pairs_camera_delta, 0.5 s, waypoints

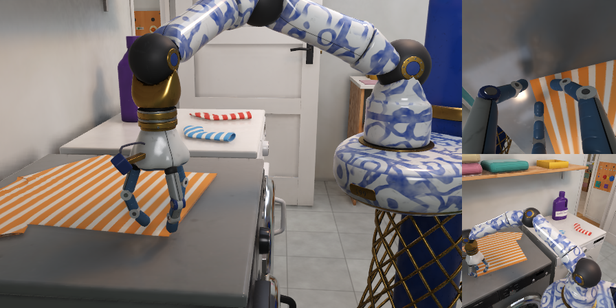R -109 102 737, 1 96 28, -54 -23 81, 43, tips 0 -29 147, 26 15 146, -25 15 146. Camera 1181, -1 -96 -28

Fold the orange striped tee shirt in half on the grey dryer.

position x=+0 y=+20 z=+4 rotation rx=-0.1 ry=-0.3 rz=+0.1 index index_x=+0 index_y=+0 index_z=+0 middle middle_x=+0 middle_y=+0 middle_z=+0
